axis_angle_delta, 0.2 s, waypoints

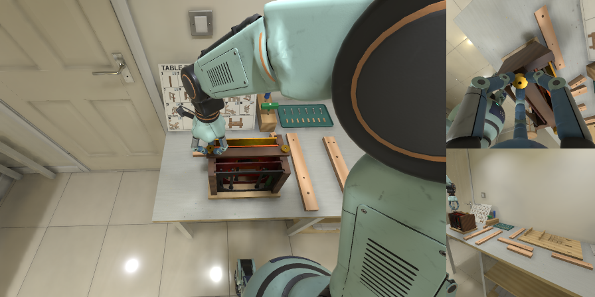R 367 267 241, 0 0 -100, 55 -83 0, 21, tips 0 -19 146, 16 8 147, -16 9 146. Base. Camera 40 213 742, 54 3 -84, 5 -100 0

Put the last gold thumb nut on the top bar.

position: 0.0 0.0 -0.3; gripper: 0.6; thumb: 0.0 0.8 -0.3; index: -0.7 -0.5 -0.3; middle: 0.7 -0.6 -0.4
base: 0.0 0.0 0.0
